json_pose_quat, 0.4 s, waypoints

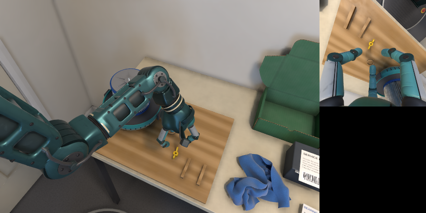R 415 -170 122, 0 1 -100, -8 100 1, 53, tips 0 -38 153, 29 17 152, -29 17 152. Base. Camera 51 -294 747, 57 28 -78, 43 -90 -1
{"arm": {"position": [0.415, -0.170, 0.122], "rotation": [0.002, 0.040, -0.999, -0.005], "gripper": 0.053, "thumb": [0.000, -0.038, 0.153], "index": [0.029, 0.017, 0.152], "middle": [-0.029, 0.017, 0.152]}, "base": [0.000, 0.000, 0.000]}

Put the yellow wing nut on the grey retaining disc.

{"arm": {"position": [0.412, -0.179, 0.066], "rotation": [0.000, 0.031, -1.000, 0.000], "gripper": 0.038, "thumb": [0.000, -0.028, 0.151], "index": [0.021, 0.013, 0.151], "middle": [-0.021, 0.013, 0.151]}}
